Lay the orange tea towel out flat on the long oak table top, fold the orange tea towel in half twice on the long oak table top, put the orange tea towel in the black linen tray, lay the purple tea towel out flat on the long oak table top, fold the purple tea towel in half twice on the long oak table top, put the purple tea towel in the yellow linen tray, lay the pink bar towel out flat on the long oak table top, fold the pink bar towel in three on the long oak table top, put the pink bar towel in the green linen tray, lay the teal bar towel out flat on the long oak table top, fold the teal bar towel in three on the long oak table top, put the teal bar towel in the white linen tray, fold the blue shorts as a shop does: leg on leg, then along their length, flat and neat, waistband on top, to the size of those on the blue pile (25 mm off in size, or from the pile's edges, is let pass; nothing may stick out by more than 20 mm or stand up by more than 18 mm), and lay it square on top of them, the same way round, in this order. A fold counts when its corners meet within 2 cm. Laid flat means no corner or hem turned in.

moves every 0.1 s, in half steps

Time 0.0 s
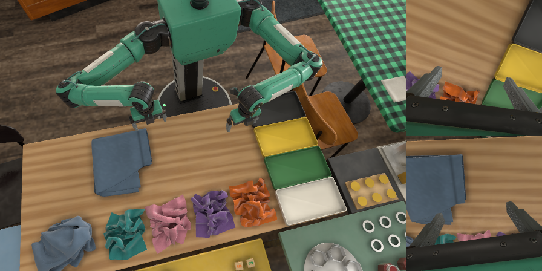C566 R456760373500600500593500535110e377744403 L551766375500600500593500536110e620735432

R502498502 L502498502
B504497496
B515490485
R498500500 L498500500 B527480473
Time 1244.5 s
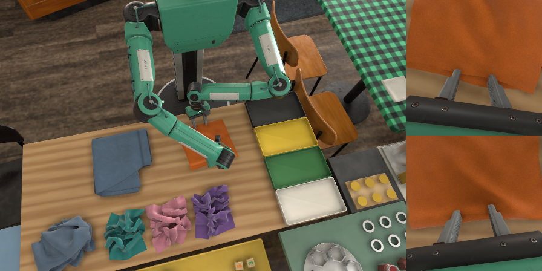C566 R525823358488594532593500536047e455736381 L509822402512594468407500464048e593755419

R500518504 L500520502
hold
R498510502 L502504502
hold
hold
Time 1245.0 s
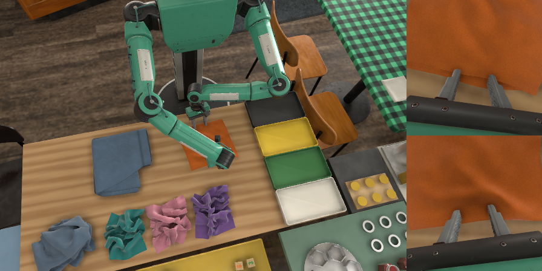C566 R526824358488594531593500536047e456737381 L509824402512594467407500464048e593756420

R500510502500500502497 L502504500500500500497
hold
R498510504500500500497
R498510504500500500500 L500504502502500500497
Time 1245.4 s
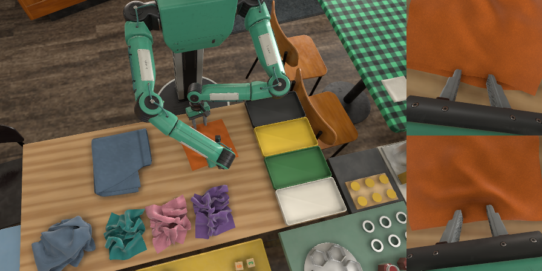C566 R526824358488594532593500536042e456737381 L509824402512594467407499464045e593756420

R496510504500500502497
L500504500500500500497
R498510504500500502497
L502504502500500500497
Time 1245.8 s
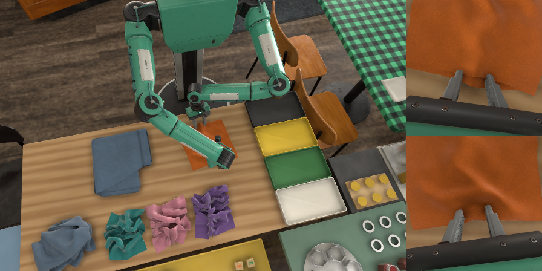C566 R526824358488594532593500536037e456737381 L509824402512594468407500464040e593756420

R496510502500500500497
L500504500500500500497
R496510504500500502497
L500504502500500498497
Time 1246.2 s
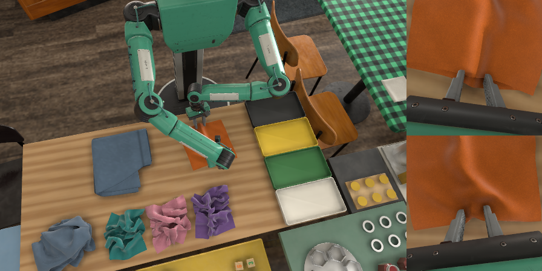C566 R526824358488594532593500536032e456737381 L509824402512594467407500464034e593756420

R498510504500500502497
L500504502500500500497
R496510504500500500497
L502504502502500500497
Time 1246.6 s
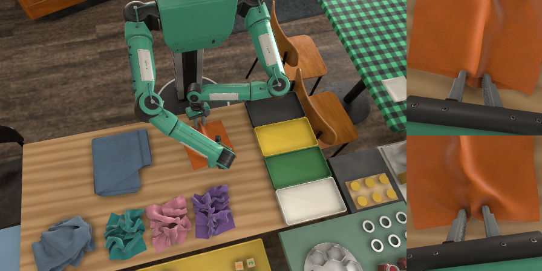C566 R526824358488594532593500536028e456737381 L509824402512594467407500464029e593756420

R496510504500500502497
L502504502500500500497
R498510504500500502497
L500504502500500500497
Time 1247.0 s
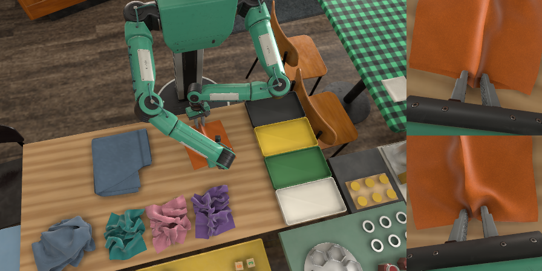C566 R526824358488594532593500536023e456737381 L509824402512594467407499464023e593756420

R496510504500500500497
L500504502502500500497
R496510502500500502497
L502504502500500500497
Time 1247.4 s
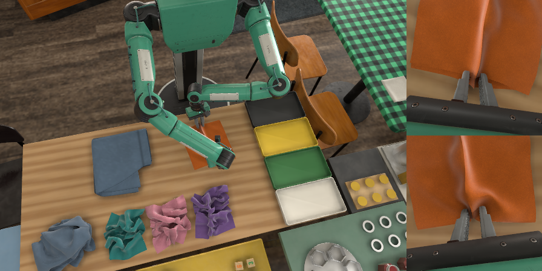C566 R526824358488594532593500536018e456737381 L509824402512594468407500464017e593756420

R498510502500500502497
L500504502502500498497
R496510502500500500497
L500504502500500500497
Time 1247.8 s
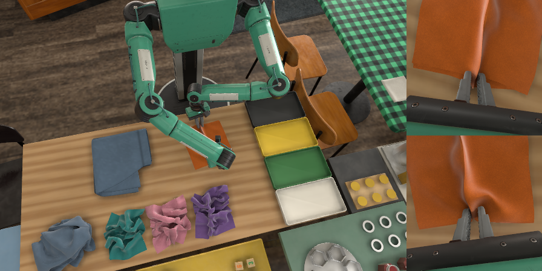C566 R526824358488594532593500536014e457737382 L509824402513594468407500464012e593756420

R496510502498500502497
L502504502500500500497
R498510504500500500497
R496510502500502500500
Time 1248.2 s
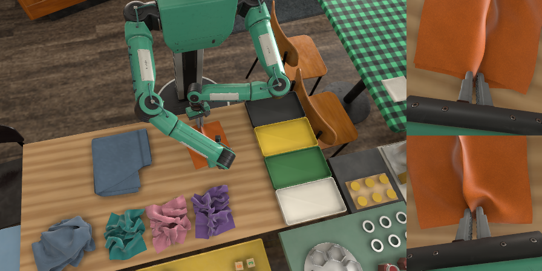C566 R526824358488594532593500536008e456737381 L509824402512594467407500464007e593756420

R496510502500502502497
hold
hold
hold
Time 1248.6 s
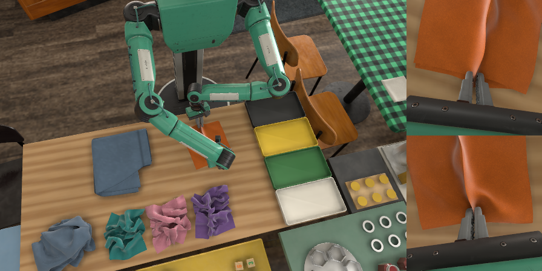C566 R526824358488594532593500535003e456737381 L509824402512594467407500464007e593756420

R498510504498500500497 L500504502502500500497
L500504502502500500504
L500504502500500500504
R498510504500500500504
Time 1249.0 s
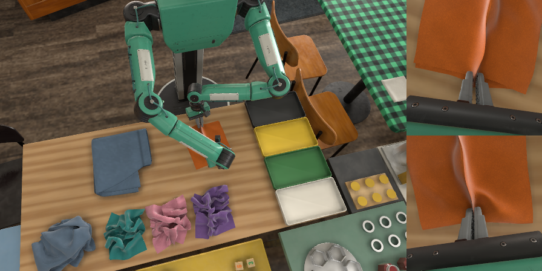C566 R526824358488594531594500535002e456737381 L509824402512594467407500464006e593756420

hold
hold
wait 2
R498496502 L500492502
R496484502 L500480502
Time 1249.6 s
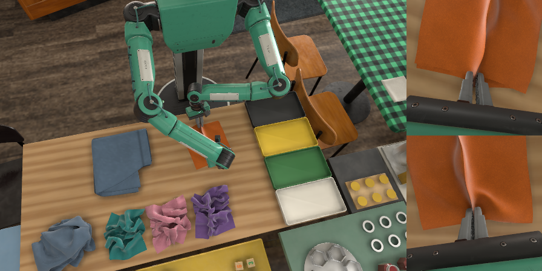C566 R525823358488594532594500535002e456737381 L509823402512594467407500464006e593756420

R498472502e502480496 L500470502
R500464502 L499466506
R502466504 L499466506
R500470502 L500468502
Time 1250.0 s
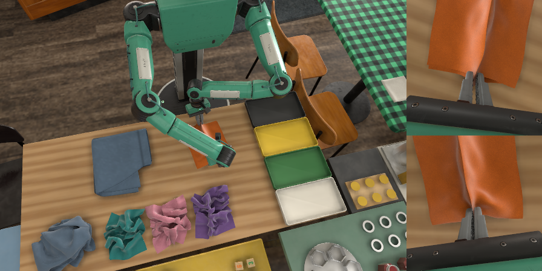C566 R525817358488594531594500535002e454732380 L509816403512594467407499464006e594753419

R500470500 L500470500e501478492
R500472500 L498472502
R500482502 L498480502
hold
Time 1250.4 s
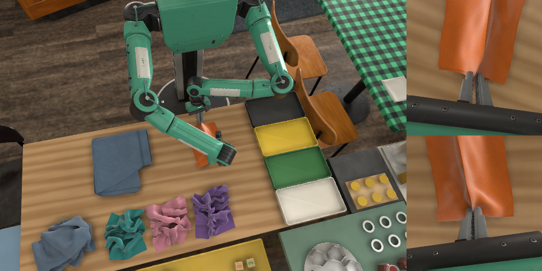C566 R525812358488594532594500535002e453730380 L509811402512594467407500464006e594749417

hold
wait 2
R500498502
R500490502 L500492504
R502474502 L500478504
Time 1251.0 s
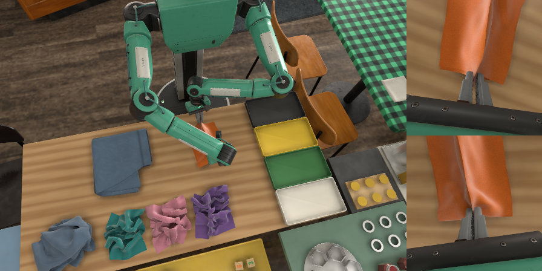C566 R525811358488594532594500535002e453729380 L509810402512594467407500464006e594749417

R502464502 L500468504
R500462502 L500464504
R500462502 L500462502
R500464502 L500464500
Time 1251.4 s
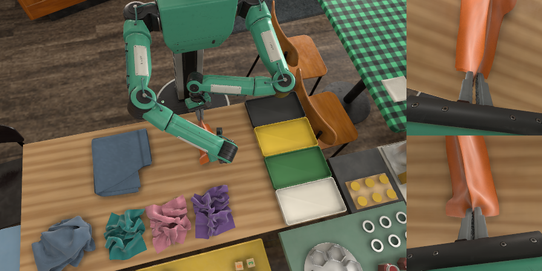C566 R526803358488594531594500535002e452725380 L509803403512594467407500464006e594746416

R500474502 L500472502
R500486502 L500486502
hold
L500498502
hold
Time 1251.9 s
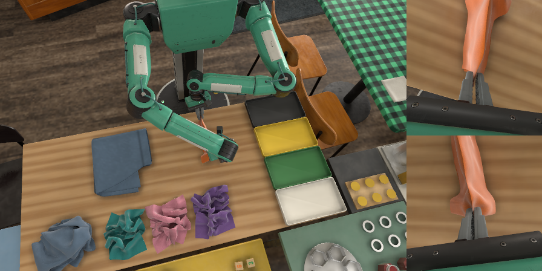C566 R526801358488594532594500535002e451723379 L509800402512594467407500464006e594744416

hold
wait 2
R500482502 L500484502
R500466502 L502468502
R498456502 L502460502
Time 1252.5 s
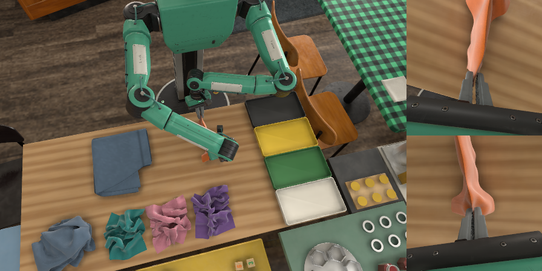C566 R526797358488594531594500535002e451721379 L509797402512594467407500464006e594742416

R498458504 L500460504
R498458504 L500460504e501472494
R498462504e502478500 L502462504500502498500e503454492
R493474505500508500500 L508474505502510498500e514448497
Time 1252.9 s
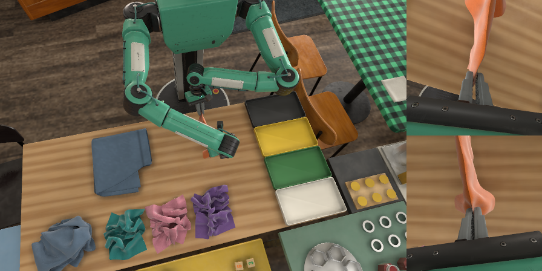C566 R525789358488594531594500535002e449717379 L509789403512594467407500464006e594736414

R489486509500518500500 L515486508502518500500e528460505
R485496511502522500500 L521494510500522500500
R485496511502522500500 L521494510500522500500
R485494511500522500500 L521494510500522500500
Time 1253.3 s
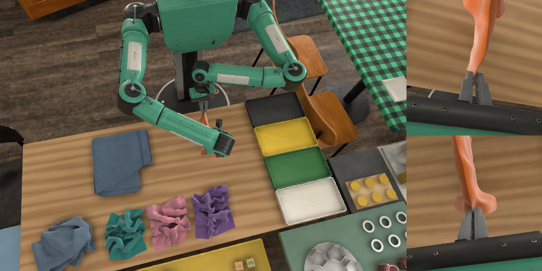C566 R522787359493594533598500522002e444716379 L513787404508594467402500478006e600730416

R485496511500522500500 L521496512500522500500
R485494511500522500500 L521496510500522500500
R487494511500522500500 L521494510500522500500
R487494511500522500500 L523494510500522500500
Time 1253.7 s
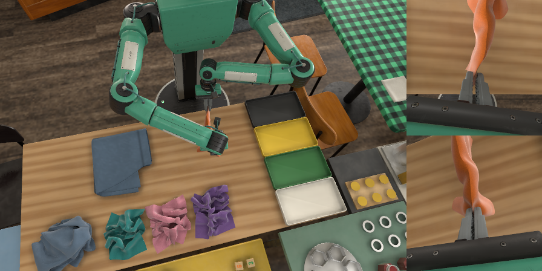C566 R519787361498594534600500505002e437715379 L517786406502594466400500494006e608728419

R485494511500522500500 L521494512500522500500e540508524
R485494511500522500500 L521496510500522500500e538508524
R485494513500524500500 L521496510500522500500e538502524
R485496513500524500500 L521496512500522500500
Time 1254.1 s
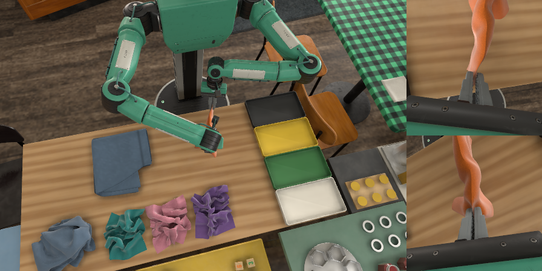C566 R516786363504594534599500488002e430714380 L522786408496594466401500511006e616729424

R485492511500522500500 L519492512498524500500
R485496511500522500500 L519494512500522500500
R485494511500522500500 L519494512500522500500
R485494511500522500500 L521496510500522500500
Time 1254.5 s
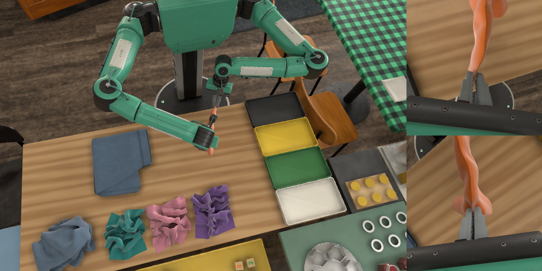C566 R513785365509594533596500472002e423712381 L526784410491594467404500527006e624727429

R487494511500522500500e475490506 L519496510500522500500
R490496517502522500500 L517496508502522500500
R492498523502522502500 L516496504502522500500
R493498527502520502500 L514498501502522502500
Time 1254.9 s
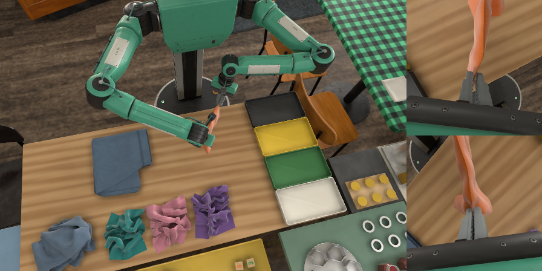C566 R511785369514594531590501457002e418710382 L530784411485594470410499543006e630726435

R493496527502520502500 L514498501502522502500
R491496527504522502500 L516498502502520502500
R491496527504522502500 L516498502502520502500
R491496527502520502500 L516498502502522502500
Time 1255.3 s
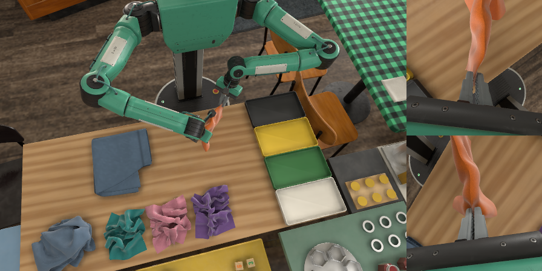C566 R509784374517594531582504443002e413709383 L534784411479594474417497556006e636726441

R493496527502520502500 L516498502502522502500e520490524
R493498527502522502500e485490507 L516496502502522502500
R493498527502522500500 L516496502504522502500
R493496527502522500500 L514496501504522502500
